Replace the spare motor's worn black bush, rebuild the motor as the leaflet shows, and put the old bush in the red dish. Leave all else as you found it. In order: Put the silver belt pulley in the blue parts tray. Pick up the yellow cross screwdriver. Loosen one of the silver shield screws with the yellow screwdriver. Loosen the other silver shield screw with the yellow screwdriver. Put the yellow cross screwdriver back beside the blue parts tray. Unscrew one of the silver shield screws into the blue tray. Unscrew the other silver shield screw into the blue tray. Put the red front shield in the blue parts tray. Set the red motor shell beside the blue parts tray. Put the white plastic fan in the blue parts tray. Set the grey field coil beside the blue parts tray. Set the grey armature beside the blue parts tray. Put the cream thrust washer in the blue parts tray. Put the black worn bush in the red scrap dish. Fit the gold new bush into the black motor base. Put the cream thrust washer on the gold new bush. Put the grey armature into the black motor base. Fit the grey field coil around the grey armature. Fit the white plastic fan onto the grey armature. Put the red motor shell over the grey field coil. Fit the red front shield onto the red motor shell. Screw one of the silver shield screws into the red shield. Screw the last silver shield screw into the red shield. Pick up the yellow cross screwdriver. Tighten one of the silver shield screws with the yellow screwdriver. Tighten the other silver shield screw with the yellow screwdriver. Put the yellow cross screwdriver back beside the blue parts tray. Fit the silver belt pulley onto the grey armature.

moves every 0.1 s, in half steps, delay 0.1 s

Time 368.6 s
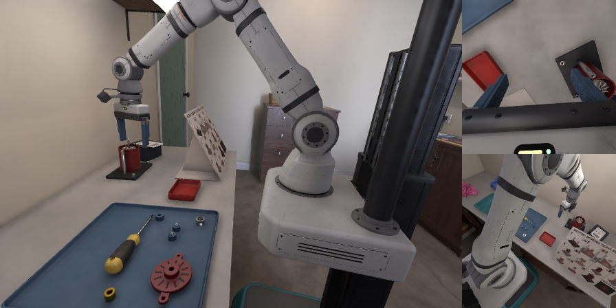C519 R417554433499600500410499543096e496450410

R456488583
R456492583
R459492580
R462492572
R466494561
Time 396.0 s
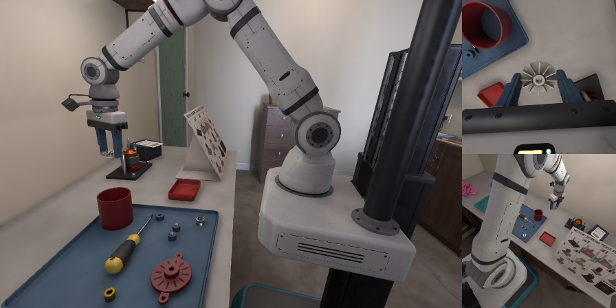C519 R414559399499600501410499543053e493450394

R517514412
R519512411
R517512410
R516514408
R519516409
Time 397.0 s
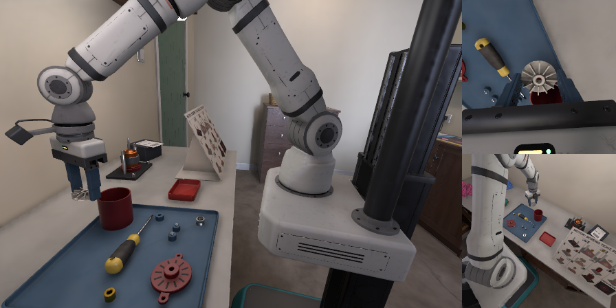C519 R423567353499600501410499543053e494452373

R515520410
R512530415
R508546430
R505558444
R503562461
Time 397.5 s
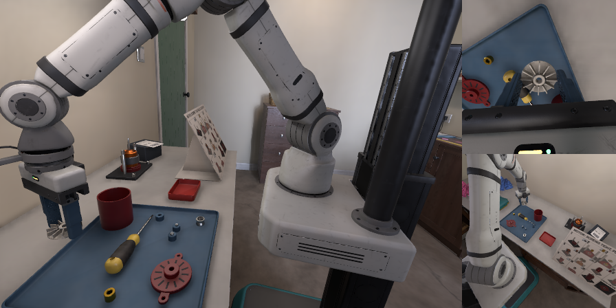C519 R426575332499600501410499543053e491459362

R501558471
R503550481
R502546489
R501542496
R502540500
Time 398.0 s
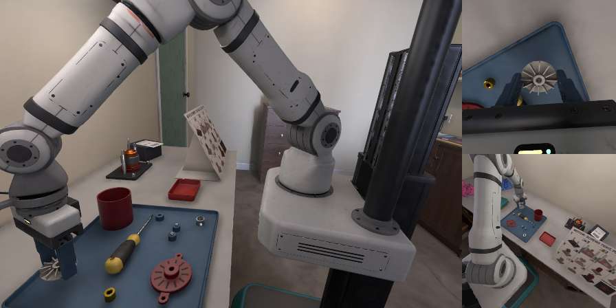C519 R426588327499600501410499543053e486466357

R500532502
R500522502
R500510502
hold
R500500500
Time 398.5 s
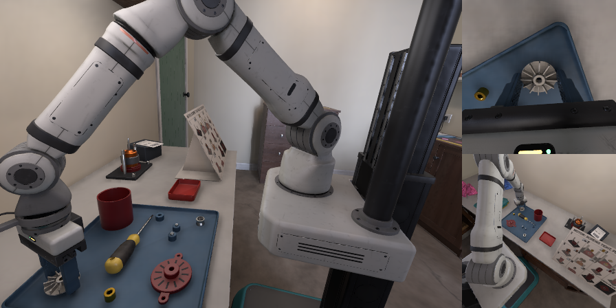C519 R426595327499600501410499543053e485469356

hold
R500500500
hold
R502502500
R500506500
R502508500
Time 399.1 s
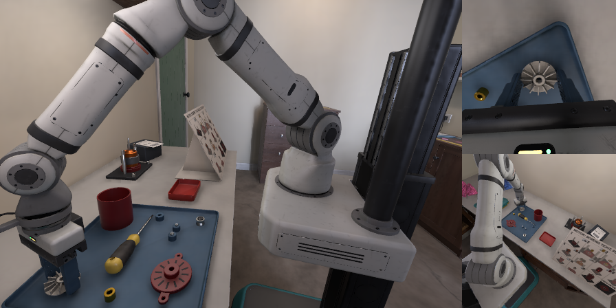C519 R426595327499600501410499543053e484470356

R500506500
R500506498
R500506498
R500500500
hold
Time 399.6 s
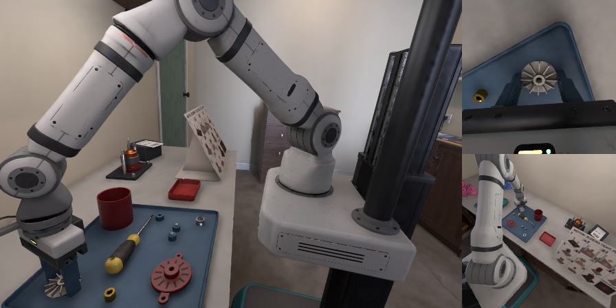C519 R427596327499600500410499543053e484470356

R500500500
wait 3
R500500500500500500514
R500500500500500500512
hold
hold
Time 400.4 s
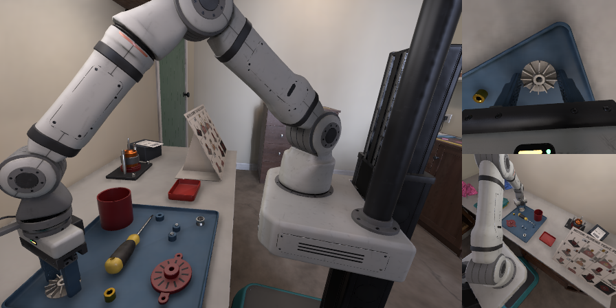C519 R426596327499600501410499543064e484470356

hold
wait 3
R500488500500500500509
R500474500
R500456500
R500442502
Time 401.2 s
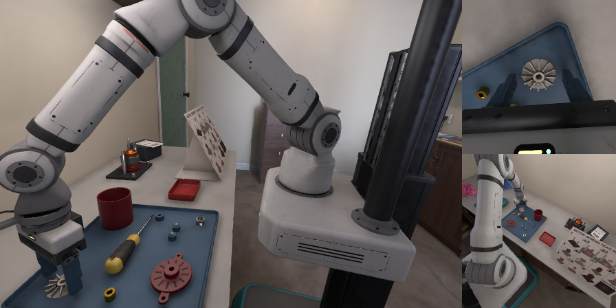C519 R427591327499600501410499543074e486467357

R497428509
R495420519
R493426542
R491436563
R490448581
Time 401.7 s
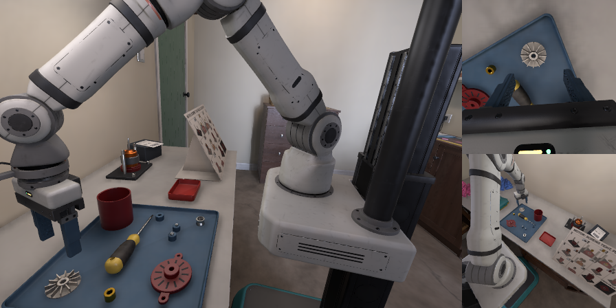C519 R425574334499600500410499543074e492457364

R489454587
R489458589
R487460590
R485468590
R483476590
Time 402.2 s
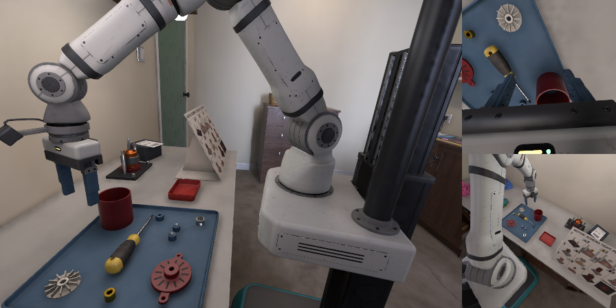C519 R422563357499600500410499543074e495450376

R479482591
R480484593
R480486595
R482488594
R480490595
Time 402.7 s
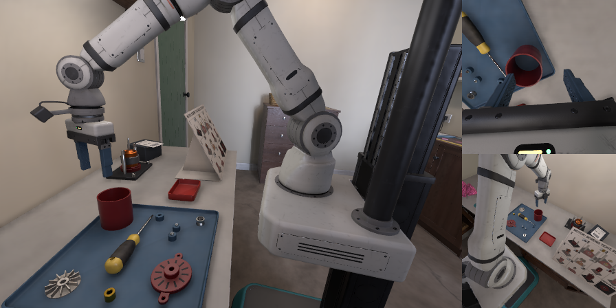C519 R417559380499600500410499543074e494449387

R478490595
R478490595
R480488595
R482488594
R480490595
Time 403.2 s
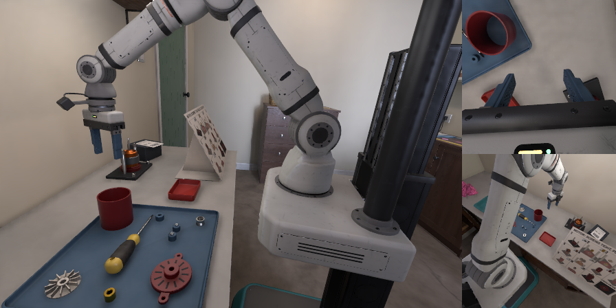C519 R411556405499600500410499543074e492451398

R480490593
R478488593
R478490593
R478494595
R476496596
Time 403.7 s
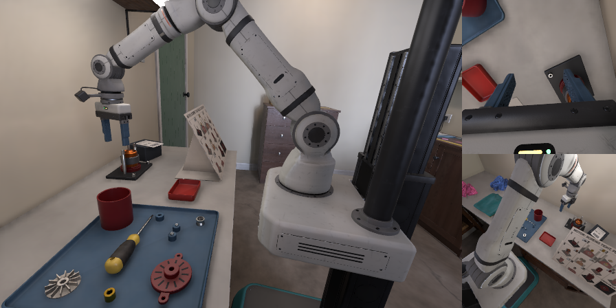C519 R406554428500600500410500543074e488456409

R476496596
R478500593
R481502591
R484502582
R486502571
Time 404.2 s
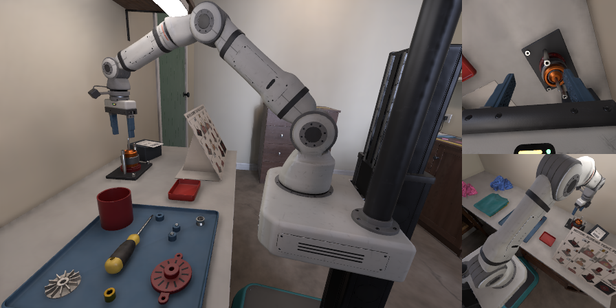C519 R400554452500600500410500543074e483465421

R488506559
R492512548
R495520531
R497528517
R497534507
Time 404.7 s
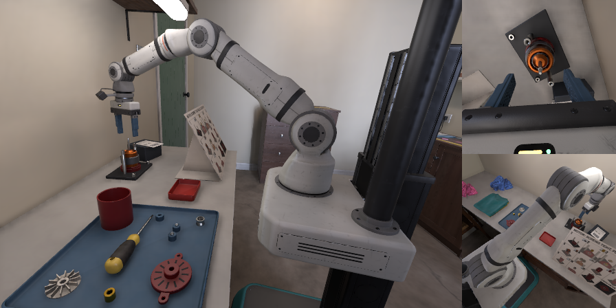C519 R398558462500600500410499543074e480472426

R498534502
R500528500
R502518498
R502510498
hold
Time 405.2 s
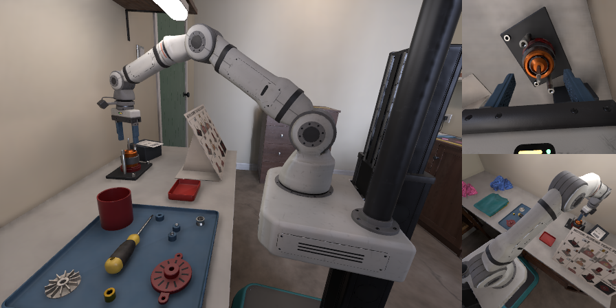C519 R398564462499600500410499543074e479474427

hold
R500498500
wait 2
R500500500
R500504500
R500508500
R500512500
R502512500
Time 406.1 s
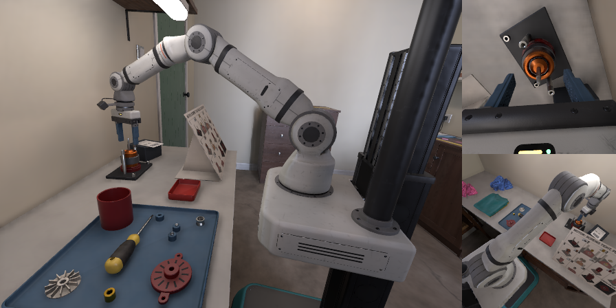C519 R398565462499600501410499543074e478475427

R502512500
R500512500
R500512500
R500512500
R502510498
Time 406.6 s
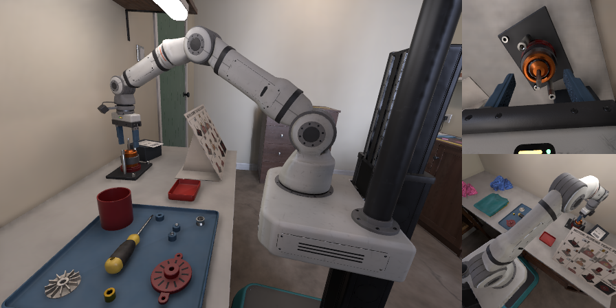C519 R398569462499600500410499543074e478476427

R502512498
R500512500
R500512500
R500510500
R500512500
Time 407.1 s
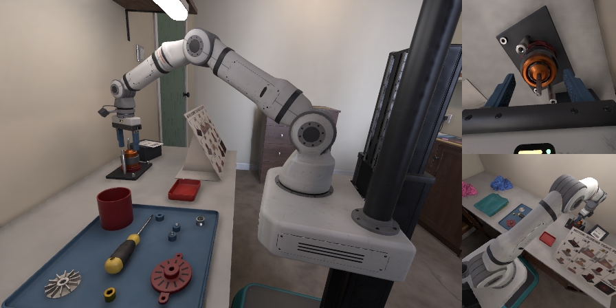C519 R398572462499600500410499543074e477477427

R500512500
R500512500
R500512500
R500512500
R500512500
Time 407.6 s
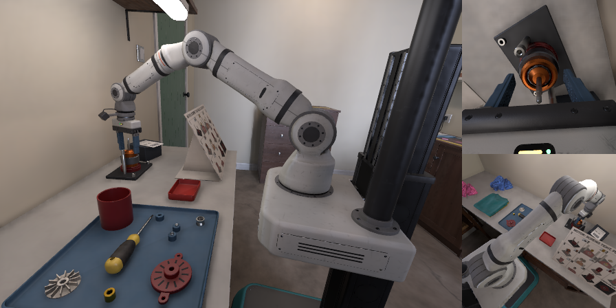C519 R398575462499600501410499543074e476479428

R500510500
R500510500
R500508502
hold
hold
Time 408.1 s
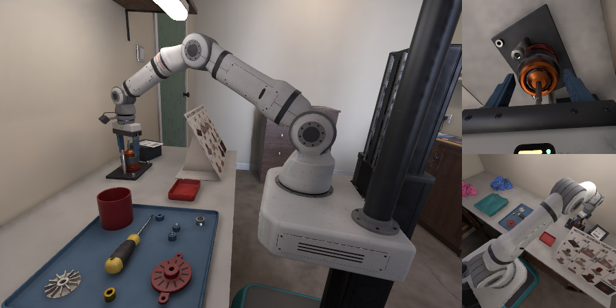C519 R398578462499600500410499543074e476480428

hold
R500500500500500500460
R500500500500500500460
R500500500500500500460
R500500500500500500460
R500498500500500500460
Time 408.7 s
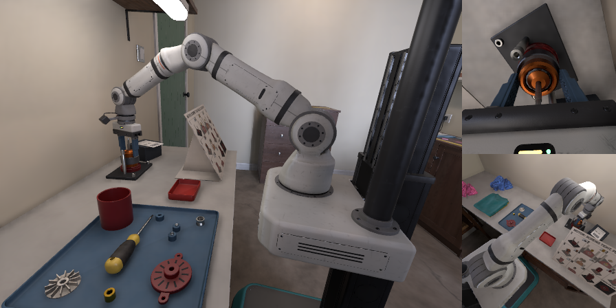C519 R398578462499600500410499543058e476480428

R500498500500500500490
R500498500500500500490
R500498500500500500490
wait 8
R502496500
R502492500
R502486500
R500482500
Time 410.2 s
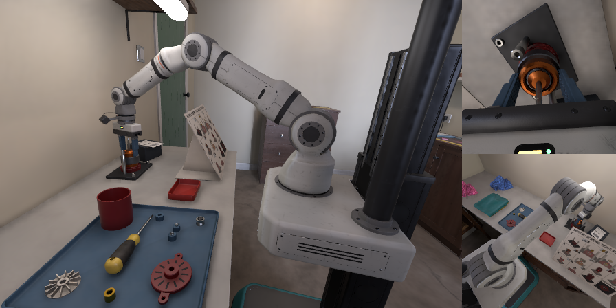C519 R398577462500600500410500543058e476479428

R500482498
R500480498
R500480500
R500480500
R502484500
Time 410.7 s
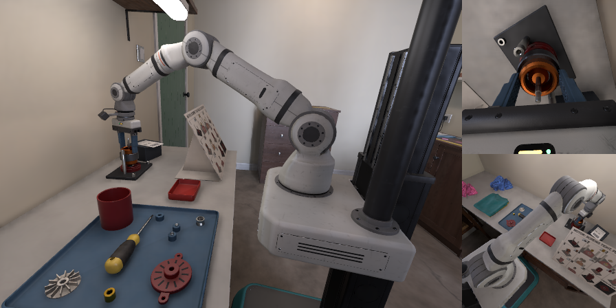C519 R398573462500600500410499543058e477478428

R502484500
R502484500
R500482502
R500482500
R502482500
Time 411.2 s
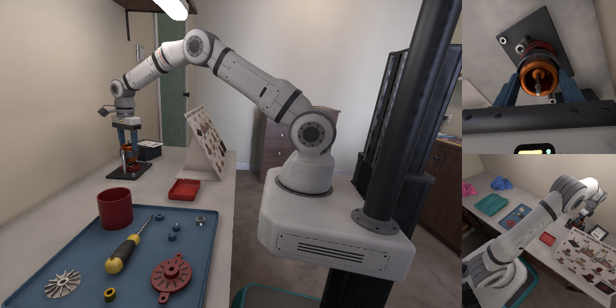C519 R398570462500600500410499543058e477477427

R502482500
R502482500
R500484500
R500484500
R500484498
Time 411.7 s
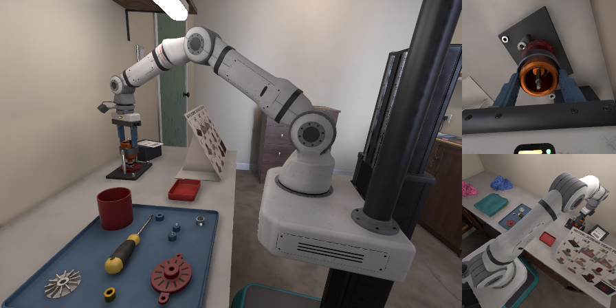C519 R398567462500600500410500543058e478476427

R500482500
R502482500
R502482500
R502484500
R500484500
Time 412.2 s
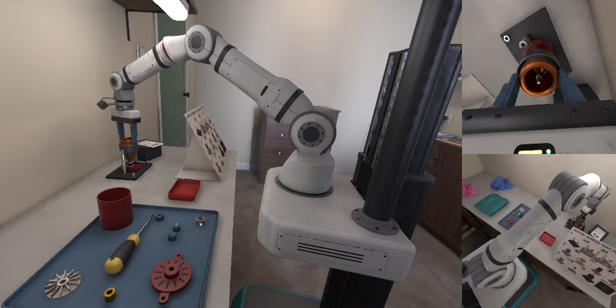C519 R398564462500600500410500543058e479474427

R500484500
R500482500
R502482500
R502482500
R502484500
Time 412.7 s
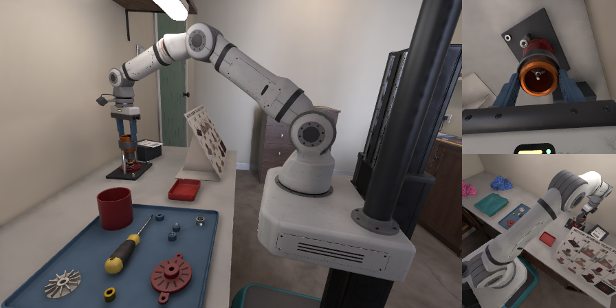C519 R398561462500600500410499543058e479473427

R502484500
R502484500
hold
hold
hold
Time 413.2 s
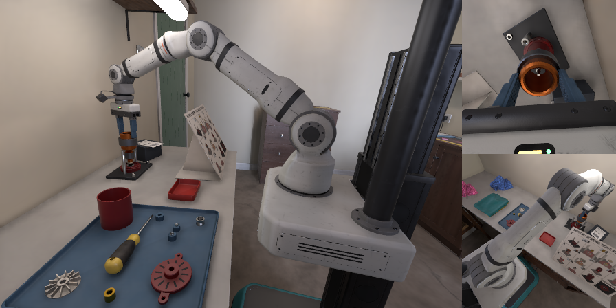C519 R398559462500600500410499543058e480472426

hold
R502484500
R502472500
R500456500
R500450498
R500446498
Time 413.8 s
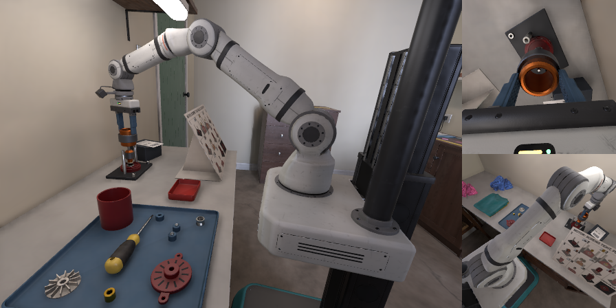C519 R398552462500600500410500543058e481471426

R502448500
R504448497
R503452491
R507460472
R513472455
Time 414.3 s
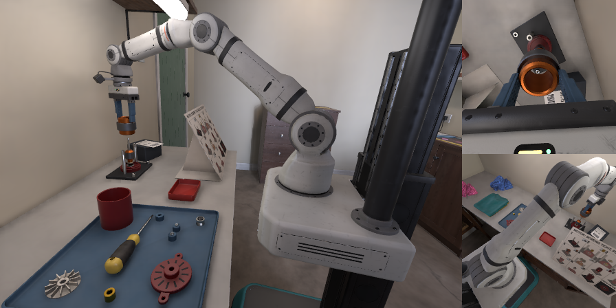C519 R398541460500600500410499543058e483467424

R521488435
R523496423
R528500414
R527500408
R529502408
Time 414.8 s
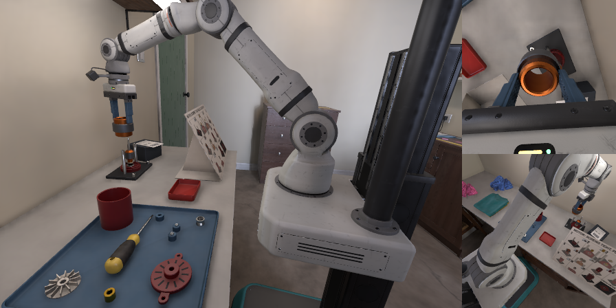C519 R404541441499600501410499543058e490456414

R529504408
R529504408
R527502408
R525502408
R523502409
